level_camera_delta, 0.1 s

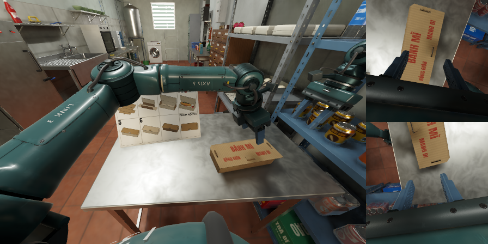R 422 253 344, -26 97 -5, -16 0 99, 53. L 239 285 315, 42 91 8, 19 0 -98, 70. Base. Camera 1296, 0 60 80, 100 0 0

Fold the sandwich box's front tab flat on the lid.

done
